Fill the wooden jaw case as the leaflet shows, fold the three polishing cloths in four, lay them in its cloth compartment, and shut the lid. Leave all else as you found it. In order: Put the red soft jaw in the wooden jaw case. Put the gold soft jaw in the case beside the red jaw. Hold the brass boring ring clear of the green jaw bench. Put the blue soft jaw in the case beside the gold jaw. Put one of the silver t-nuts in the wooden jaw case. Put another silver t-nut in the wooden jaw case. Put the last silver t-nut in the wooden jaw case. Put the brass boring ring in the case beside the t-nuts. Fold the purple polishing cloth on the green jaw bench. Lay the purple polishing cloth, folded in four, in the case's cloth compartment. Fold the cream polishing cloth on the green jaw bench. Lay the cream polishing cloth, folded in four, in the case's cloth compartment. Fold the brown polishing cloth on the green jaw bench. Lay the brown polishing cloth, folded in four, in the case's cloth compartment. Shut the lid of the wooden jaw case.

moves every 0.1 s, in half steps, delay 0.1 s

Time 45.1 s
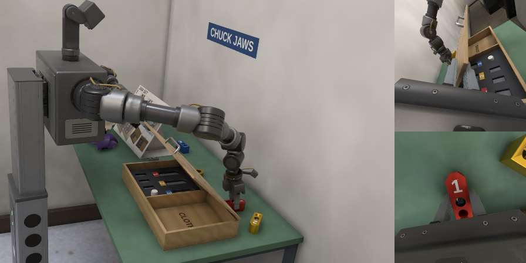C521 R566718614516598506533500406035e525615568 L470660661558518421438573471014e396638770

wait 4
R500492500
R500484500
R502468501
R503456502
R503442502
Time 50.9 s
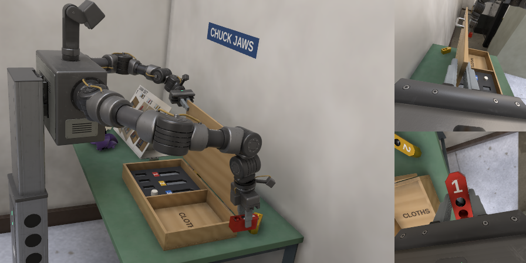C521 R563685533516598507539500408035e497603506 L513640682540525412409498458013e421615761

L552504526489498523500
L550506522490500522500
L542508520492500518500
L538508518493500517500
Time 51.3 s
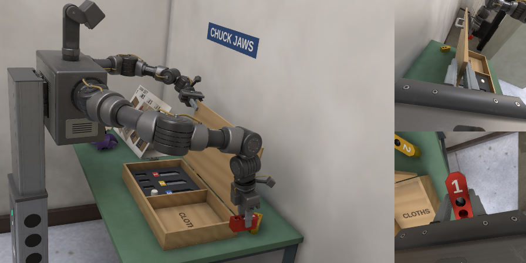C521 R563685533516598507539500408035e497603506 L522641686537525410410484459013e427616756

L532508517493498517500
L523506511495498513500
L512504507
hold
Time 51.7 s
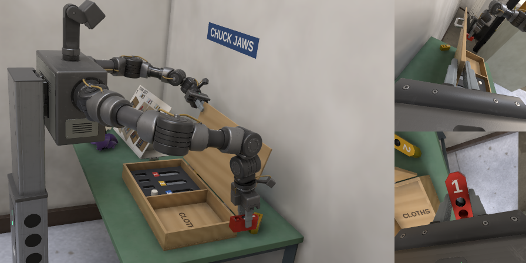C521 R563685533516598507539500408035e497603506 L527643689535524410413473459013e433616750

hold
hold
hold
R492498509
R486498520
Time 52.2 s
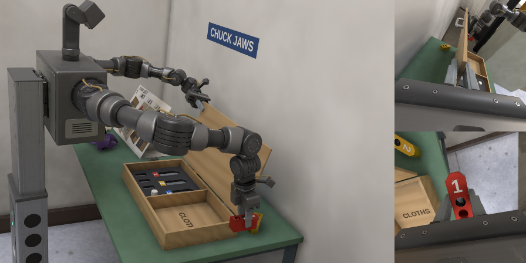C521 R563685533516598507539500408035e497603506 L528643689535524410413473459013e433616750

R470498538
R460498553500498500500
R447500571
R440502583
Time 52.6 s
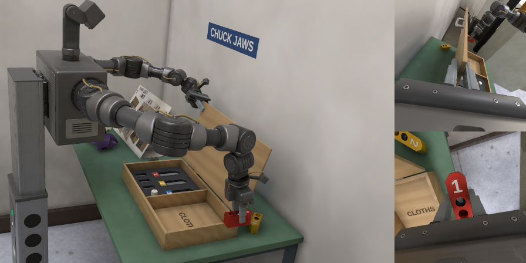C521 R557685541516598507540500408035e496604505 L528643689535524410413473459013e433616750

R436502590499498502500
R434502589
R434502589e523488525
R433502590502498501500e525480529
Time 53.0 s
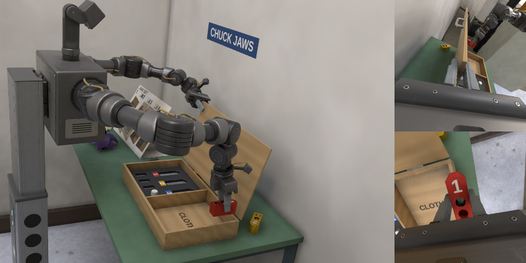C521 R546686557516599506540499408035e498604506 L528643689535524410413473459013e433616750

R434502589
R435500591500496500500
R437502591
R442502594
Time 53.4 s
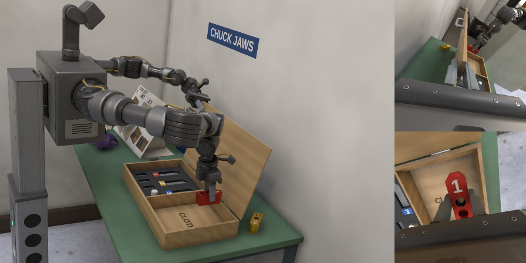C521 R534687574516598507542499409035e503601513 L528643689535524410413474459013e433616750

R446504596
R448504600e555480600
R452504602e553480608
R455502601e548480616
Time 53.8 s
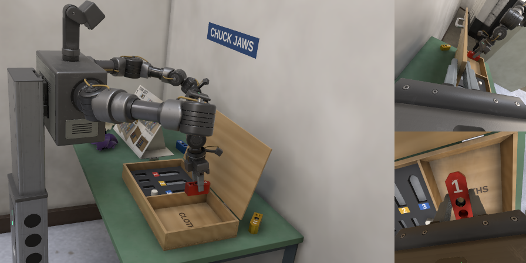C521 R524688591516599507542499409035e513598528 L528643689535524410413473459013e433616750

R455502601e541486619
R455502601e533488629
R455504601e527492627
R456502599e517494628
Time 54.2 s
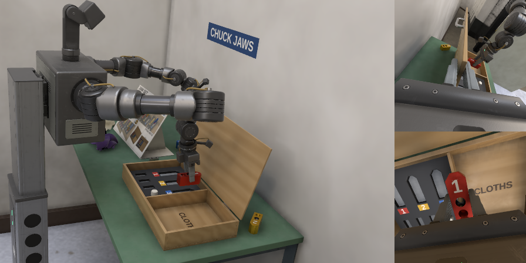C521 R515689610516599507542499409035e522595551 L528643689535524410413473459013e433616750

R456502599e510494624
R456502599e501496628
R457502600e493500626 L498498499
R455504601e487500620
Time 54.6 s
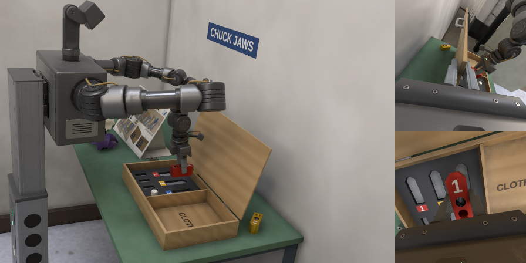C521 R507690629516599507542499409035e524594575 L528643689535524410413473459013e433616750

R456506599e481506614
R459506597e477506607
R463508594e474510599
R468514586e472514588
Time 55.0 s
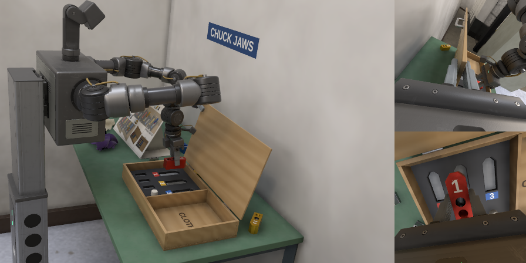C521 R500691647516599506542499409035e521595597 L528643689535524410413474459013e433616750

R476520576e475522574
R483526564e479526560
R489532547e483528545
R492538533e488532532
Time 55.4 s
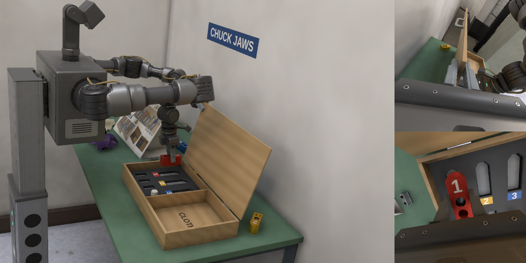C521 R495696661515599506542499409035e516598612 L528643689535524410413473459013e433616750

R497538517e494532518
R499534506e496524511
R498528499
R498518499
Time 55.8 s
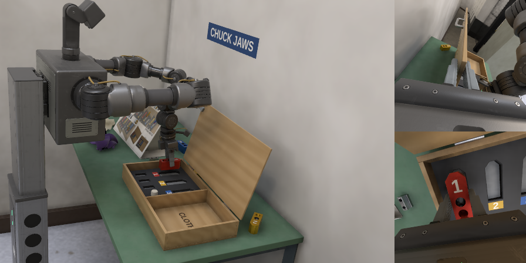C521 R495703664516599507542500409035e514604617 L528643689535524410413474459013e433615750

hold
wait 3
R500498500
R500500500
R500504500
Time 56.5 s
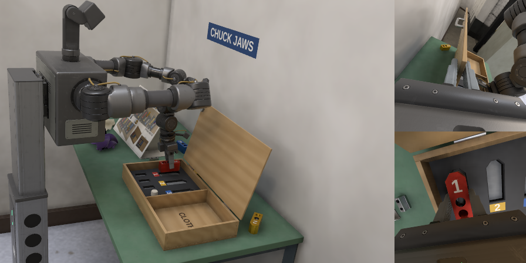C521 R495705664516599507542500409035e514606617 L528643689535524410413473459013e433616750

R500510500
R502516501
R502520501
R500518500
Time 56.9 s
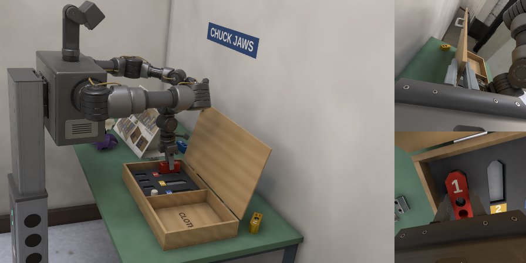C521 R495707664516599507542499409035e514607617 L528643689535524410413473459013e433616750

R500514500
R500512500
R500512500
R498510499
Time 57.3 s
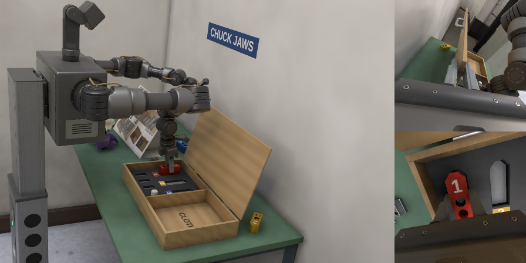C521 R495710665516599507542500409035e514611617 L528643689535524410413473459013e433616750

hold
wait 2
R500500500
R500502500
R500504500
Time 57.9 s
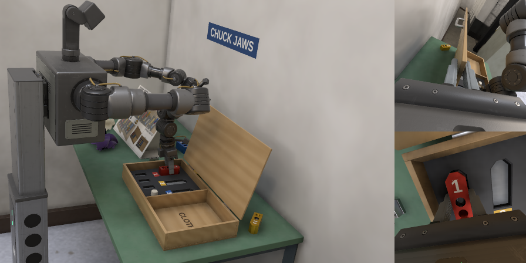C521 R495712665516599507542500409035e514611618 L528643689535524410413474459013e433616750

R500506500
hold
hold
R500508500499500502514
hold
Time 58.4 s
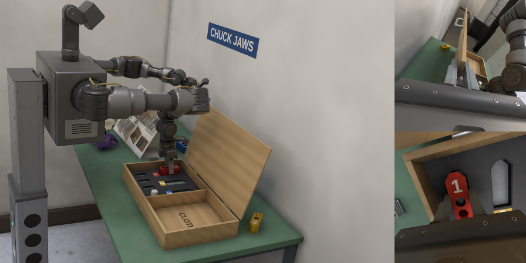C521 R495712665516598507542500409035e514612617 L527643689535524410413474459013e433616750

hold
hold
hold
R498498499
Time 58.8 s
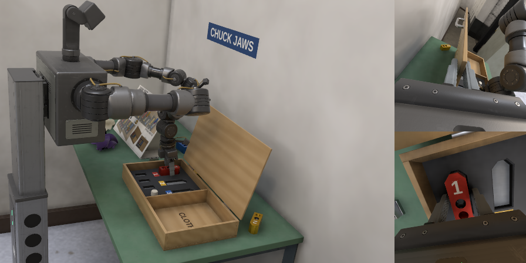C521 R495713665515599507542500409049e514612617 L528643689535524410413473459013e433616750

hold
hold
hold
R500492500
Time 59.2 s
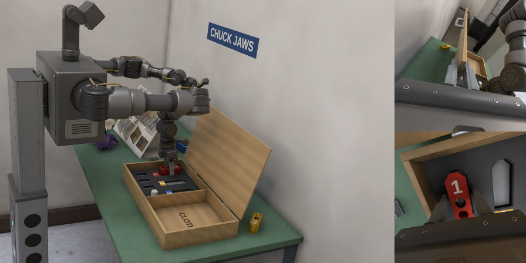C521 R495713665515599507542500409049e514612617 L528643689535524410413474459013e433616750

R500482500
R500466500501500498500
R499454497
R500440496
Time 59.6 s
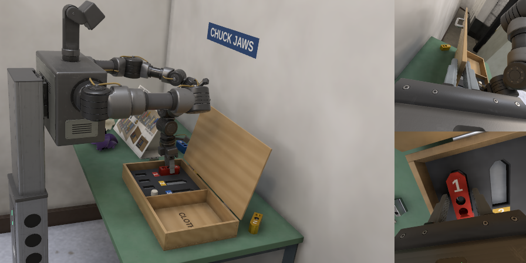C521 R495709665516599507542500409049e514610617 L528643689535524410413474459013e433616750

R502432492
R506434478500502500500
R512444460500506500500
R519456437499510502500e520458442
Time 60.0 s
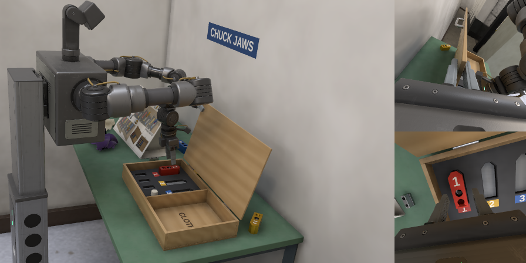C521 R496697662516598508541500409049e515601614 L527643689535524410413474459013e433616750

R524466419498512503500
R530472406498514503500
R531478400498516503500
R533480396498520503500
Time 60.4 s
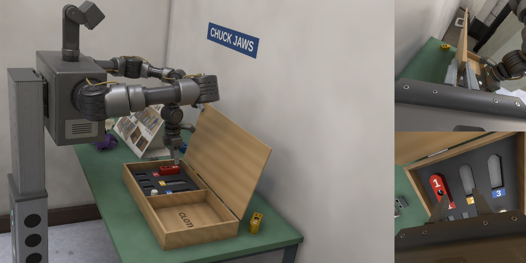C521 R501690647515599506534500406049e520595601 L528643689535524410413473459013e433616750

R535482397498522503500
R541484399498526503500e512486389
R544488401501530503500e505490389
R546490402501534503500e500492386
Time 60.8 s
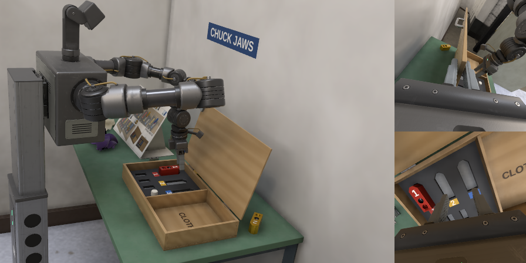C521 R507687628513599503520500402049e523592581 L528643689535524410413474459013e433616750

R547492400499536502500e495498386
R549494401499536502500e489502389
R549492401499536502500e483502388
R548492403501536503500e476502391
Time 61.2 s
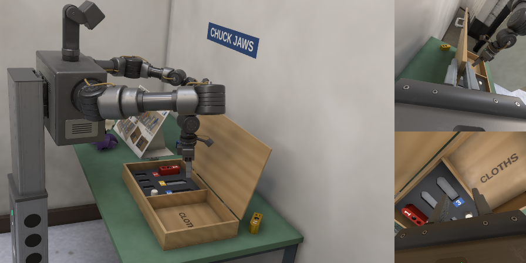C521 R518685608512599500494501400049e522592554 L528643689535524410413474459013e433616750

R549492401501536503500
R551492402499536502500
R548494403499536502500
R550492404499536502500
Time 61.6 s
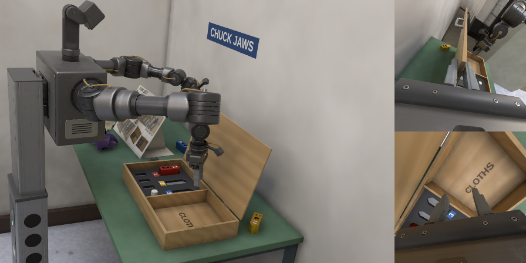C521 R526684591511599498474501404049e518593539 L528643689535524410413474459013e433616750

R548492403499538502500
R550492404499538502500
R550494407500538500500e466508443
R553494410500536500500
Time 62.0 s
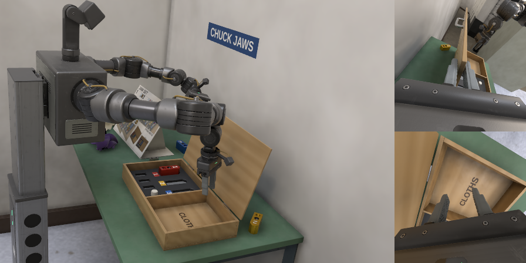C521 R536683571508600496449500414049e509596522 L528643689535524410413474459013e433616750

R554496416500536500500
R557498420500538500500
R558500425500540500500
R559498428498540499500
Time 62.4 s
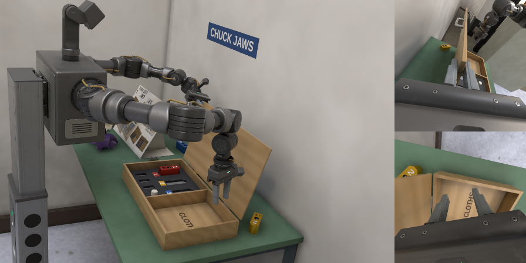C521 R545682558506600495432501427049e506598516 L528643689535524410413474459013e433616750

R559498428498540499500
R559498428498540499500
R558500430500538500500
R551500437498534499500e510492515
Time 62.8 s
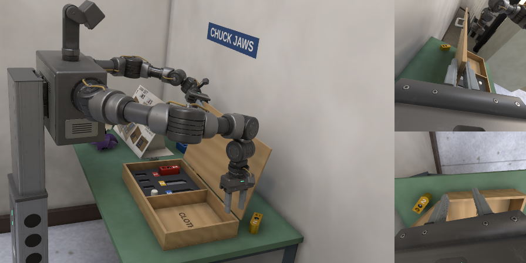C521 R557682543504600493414500449049e506599516 L528643689535524410413474459013e433616750

R544500445498530499500e510494515
R534498462499522497500
R524498475499516497500
R512498488
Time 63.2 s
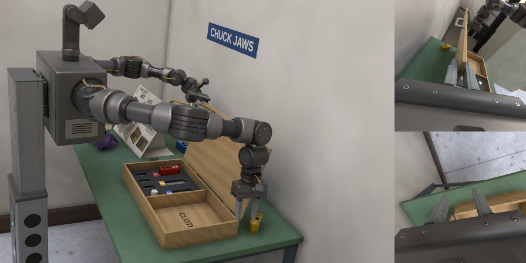C521 R564682535503600492407500463049e507598518 L528643689535524410413473459013e433616750

hold
R500500500500500500500
R500500500
hold
hold
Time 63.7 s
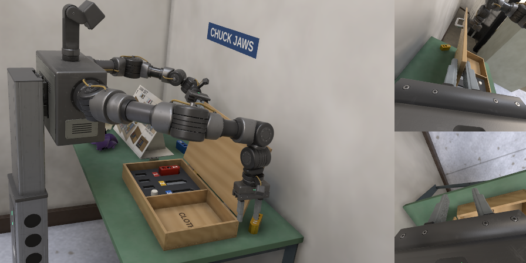C521 R565682534504600492406501465049e508598519 L528643689535524410413474459013e433616750

L489498496503502495500
L477494489506502490500
L465492484509502484500
L460490481508500482500
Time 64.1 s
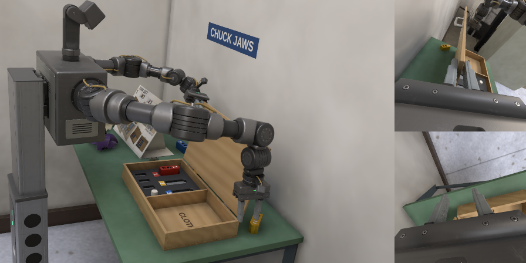C521 R565682534503600492406500465049e508598519 L525642688536525410412478459013e432616751

L454490480509500480500
L450490478509500480500
L446492477511500477500
L444496476511500477500
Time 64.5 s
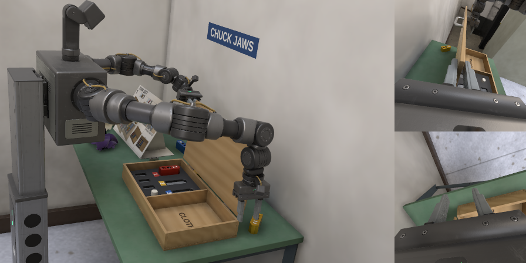C521 R565682534504600492406501465049e508598519 L517641684539526412410492458013e425615758

L441500474511500474500
L437502472512502472500
L434506470513502470500
L434508470515502471500
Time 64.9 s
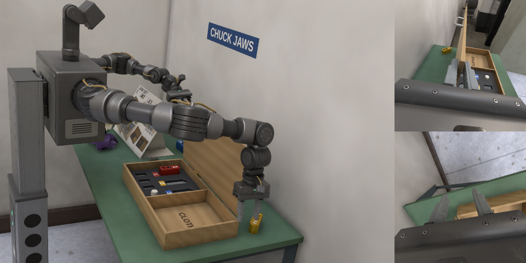C521 R565682534504600492406501465049e508598519 L506641679543526414410511458013e417616764

L434514470515500471500
L436516471513500470500e467512517
L437522472513500470500e468514516
L437524472513500470500
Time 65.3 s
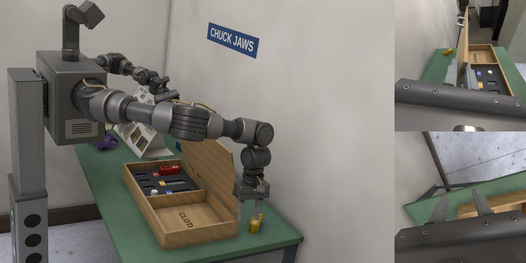C521 R565682534504600492406501465049e508598519 L494643673548525416414531460013e409618768

L440528472515500471500
L444530474513502473500
L447530476513502473500
L452532479512500475500
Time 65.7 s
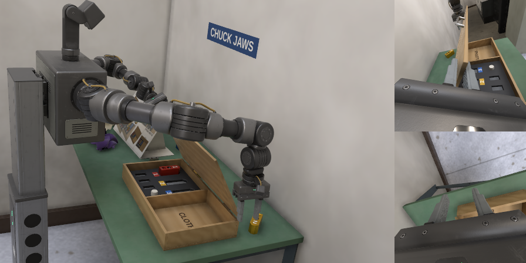C521 R565682534504600492406501465049e508598519 L483649668552523418421550464013e404622770

L456532481510500476500
L460534481510500478500
L464532483509500480500
L469530486508500482500
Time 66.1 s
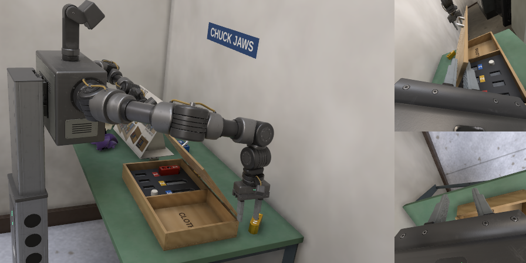C521 R565682534504600492406501465049e508598519 L475655664556520420430564468013e400629771

L472526488507500483500
L478524490506500485500
L485516494503500490500
hold
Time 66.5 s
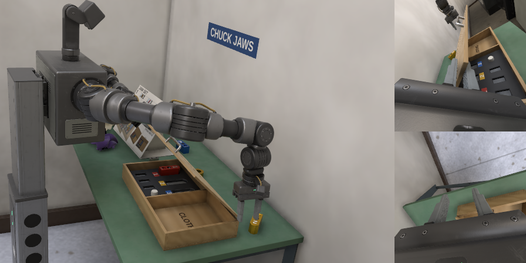C521 R565682534504600492406501465049e508598519 L470660662558518421438573471014e396636770

hold
hold
R505502508500504500507
R511504516500510500500
R522508529497516501500
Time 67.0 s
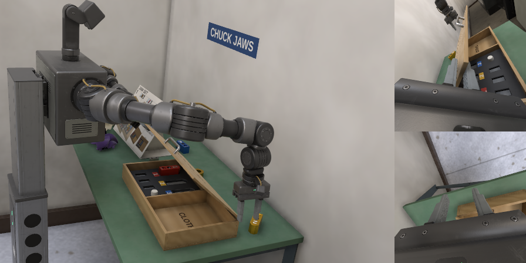C521 R565682534504600492406501465049e508598519 L470660662558518420438573471014e395638770

R531512539497524501500
R541516552496530500500
R546518560496536500500
R551518567496538500500
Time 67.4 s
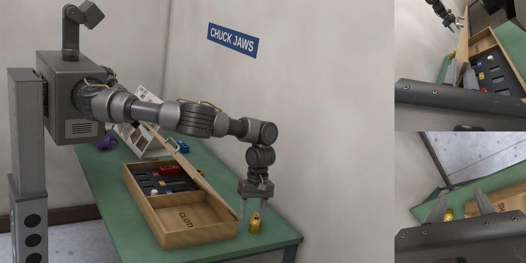C521 R570684540502599490402500479056e514599529 L470660662558518420438573471014e396638770

R551520567496538500500
R547522570496538500500
R543526572496536500500
R532532577496532500500e520552647
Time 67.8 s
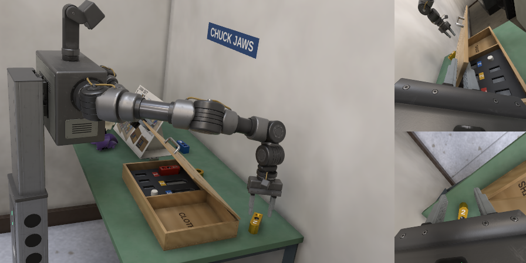C521 R579688553499599487400499503056e522604551 L470660662558518420438573471014e396638770

R523536583496528500500e505558645
R513540589496524500500
R506542592497520498500
R498538578498516499500
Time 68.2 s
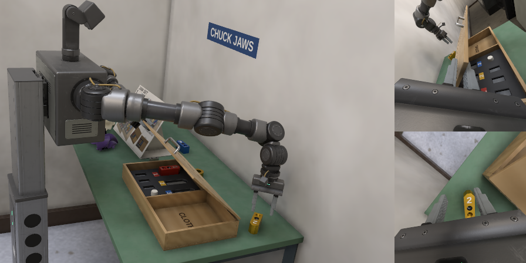C521 R584694568496599485403499523056e525614578 L470660662558518420438573471014e396638770

R497522545
hold
R502500501
hold
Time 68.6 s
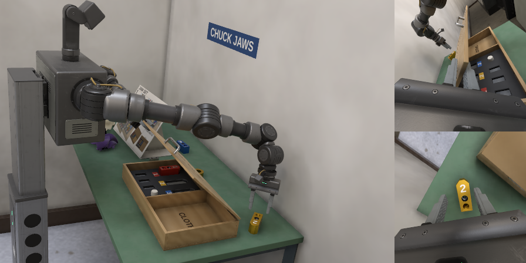C521 R583699578495599484404500530056e524620587 L470660662558518420438573471014e396638770

hold
hold
hold
R499500497
R499500495 L501498498 B500500501
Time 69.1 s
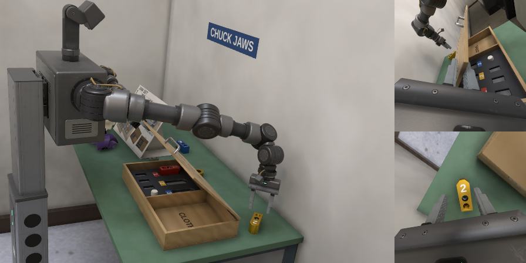C521 R584699578495599485404500529056e524620587 L470660662558518420438573471014e396638770

B501500503
R498500496 L499498497 B501500504
R498500496500502500500 L499498497500502500500 B501500504
R496500491 L499500497e507494500 B501500505
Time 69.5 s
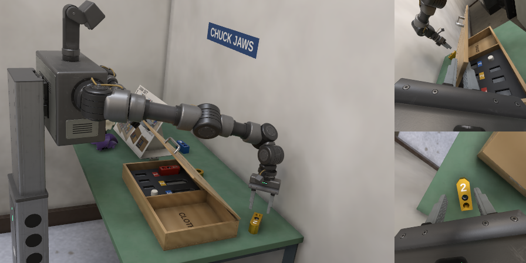C521 R584700579495599485404500529056e524620587 L470660662558518421438573471014e395638770

R496498488 L500500496e507494500 B501500506
R496500488 L500500496 B501500507
R493500484500502500500 L501498494500502500500 B501500507
R493500481 L501498494 B501500507
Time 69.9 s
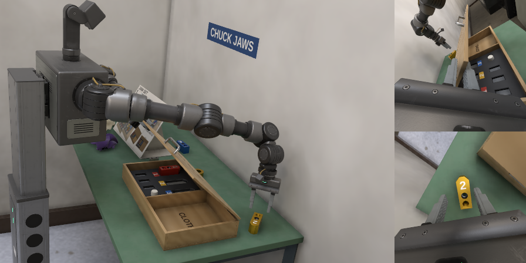C521 R584699580496599485404500528056e525619588 L469660662559518421438573471014e395637770

R492500479500504500500 L503498492500504500500 B501500508
R492500479 L501498491 B502500508
R490500475499504502500 L501498491498502499500 B502500509
R490500475499504502500e505492467 L502498489498502499500 B502500509
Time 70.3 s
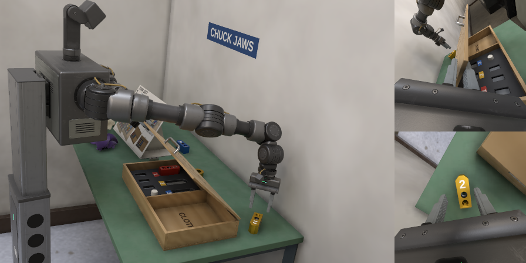C521 R584699581496599485404500528056e527619588 L469660663559518421438573471014e394637770

R490500475 L502498489498504499500 B502500509
R492498473500504500500 L502498489500504500500 B502500509
R491498470 L503498488500504500500 B502500509
R492498473500504500500 L503500488 B501500509
